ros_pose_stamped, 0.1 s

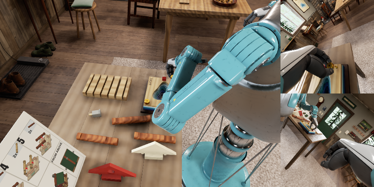R 340 -413 203, 16 30 -94, 47 81 34, 12, tips 16 33 125, 21 60 126, 4 60 125. L 376 128 91, 1 0 -100, -99 16 -1, 16, tips 15 -31 124, 24 -64 125, 6 -62 125. Base. Camera -130 717 748, 55 -42 -72, -60 -80 1
right_pose: {position: {x: 0.3399, y: -0.4135, z: 0.2035}, orientation: {x: 0.255, y: 0.952, z: 0.167, w: 0.042}}
right_gripper: {position: 0.0118}
right_thumb: {thumb_x: 0.0155, thumb_y: 0.0334, thumb_z: 0.1247}
right_index: {index_x: 0.0211, index_y: 0.0604, index_z: 0.1259}
right_middle: {middle_x: 0.0038, middle_y: 0.0600, middle_z: 0.1255}
left_pose: {position: {x: 0.3763, y: 0.1280, z: 0.0906}, orientation: {x: -0.647, y: 0.762, z: -0.001, w: 0.002}}
left_gripper: {position: 0.0164}
left_thumb: {thumb_x: 0.0149, thumb_y: -0.0314, thumb_z: 0.1240}
left_index: {index_x: 0.0239, index_y: -0.0640, index_z: 0.1249}
left_middle: {middle_x: 0.0064, middle_y: -0.0618, middle_z: 0.1254}
base: {forward: 0.0000, left: 0.0000, turn_left: 0.000}

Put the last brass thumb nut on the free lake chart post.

right_gripper: {position: 0.0112}
right_thumb: {thumb_x: 0.0157, thumb_y: 0.0339, thumb_z: 0.1242}
right_index: {index_x: 0.0211, index_y: 0.0608, index_z: 0.1258}
right_middle: {middle_x: 0.0041, middle_y: 0.0600, middle_z: 0.1257}
left_pose: {position: {x: 0.3733, y: 0.1240, z: 0.0876}, orientation: {x: -0.647, y: 0.762, z: -0.001, w: 0.002}}
left_gripper: {position: 0.0014}
left_thumb: {thumb_x: 0.0154, thumb_y: -0.0415, thumb_z: 0.1211}
left_index: {index_x: 0.0224, index_y: -0.0579, index_z: 0.1235}
left_middle: {middle_x: 0.0067, middle_y: -0.0568, middle_z: 0.1238}
